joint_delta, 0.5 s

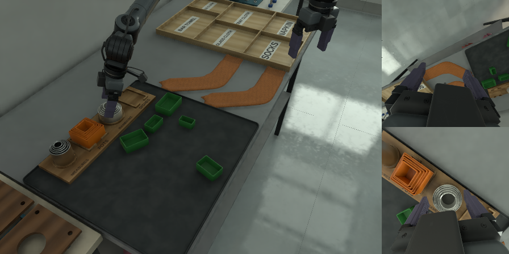R joints -24 7 44 94 -13 -69 71, 174 -617 76, -4 -34 -94, -99 12 0, 87. L joints 13 -6 -43 101 11 -115 33, 390 -38 271, 0 0 -100, 0 -100 0, 94. Torso joints 634. Base. Camera 992 -665 744, -65 28 -71, 39 92 0

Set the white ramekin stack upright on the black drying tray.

R501500499500503498502463 B500500500
